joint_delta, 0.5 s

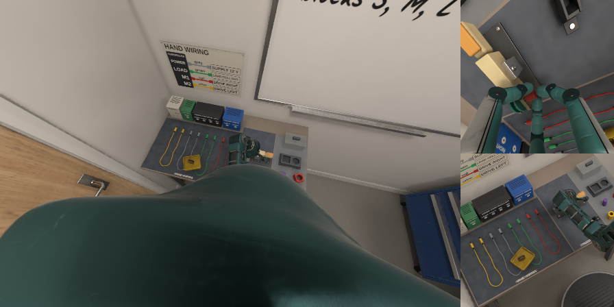R joints -11 7 86 -39 -78 -106, 465 3 66, 6 0 -100, -51 86 -3, 11, tips 0 -17 152, 7 4 148, -15 8 152. Torso joints 811. Camera 88 15 883, 41 11 -91, 25 -97 0

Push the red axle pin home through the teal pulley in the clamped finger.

R501507491500503501489t500502499i500500500m503499499
